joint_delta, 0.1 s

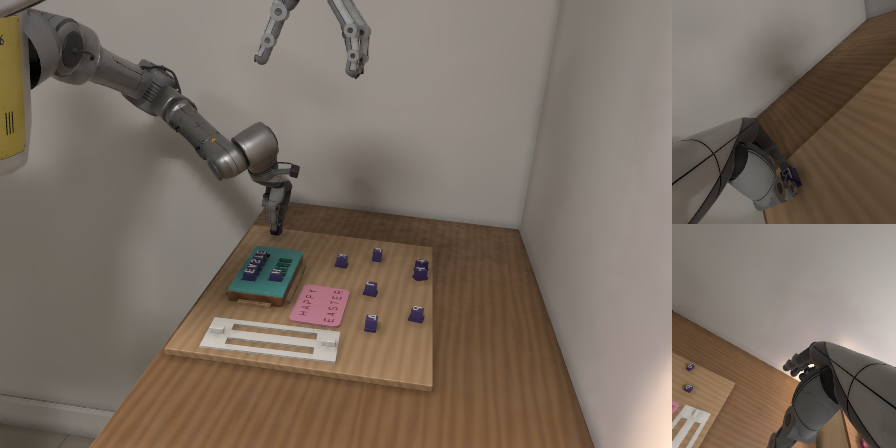R joints 103 40 -56 83 -108 98 -118, 630 6 1322, 0 0 -100, 100 0 0, 104, tips 9 -10 133, 25 112 135, 7 113 135, -11 113 131. L joints -7 73 -22 122 30 -99 127, 403 589 875, 0 0 -100, -2 -100 0, 6, tips 16 -33 134, 17 -65 135, 7 -48 74, -11 -44 64. Torso joints 778. Base. Camera 901 -885 1431, -22 92 -33, 96 27 9

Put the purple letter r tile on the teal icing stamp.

L500503504503504497499494t501487497i502510497m500500499r500499499
